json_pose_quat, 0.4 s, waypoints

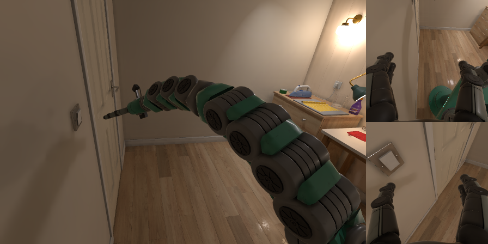R 852 -409 1208, 85 1 -52, -7 -99 -13, 126, tips 0 -75 145, 12 74 147, -12 74 147. L 329 209 1271, 57 -66 -50, -75 -66 2, 126, tips 0 75 145, 12 -74 147, -12 -74 147. Camera 265 62 1550, 47 -76 -45, -83 -56 7
{"right": {"position": [0.852, -0.409, 1.208], "rotation": [0.039, -0.871, 0.060, -0.487], "gripper": 0.126, "thumb": [0.000, -0.075, 0.145], "index": [0.012, 0.074, 0.147], "middle": [-0.012, 0.074, 0.147]}, "left": {"position": [0.329, 0.209, 1.271], "rotation": [0.214, 0.791, -0.351, 0.453], "gripper": 0.126, "thumb": [0.000, 0.075, 0.145], "index": [0.012, -0.074, 0.147], "middle": [-0.012, -0.074, 0.147]}}

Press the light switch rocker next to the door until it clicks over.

{"right": {"position": [0.924, -0.394, 1.203], "rotation": [0.031, -0.875, 0.085, -0.476], "thumb": [0.000, -0.075, 0.146]}, "left": {"rotation": [0.215, 0.791, -0.351, 0.453]}}
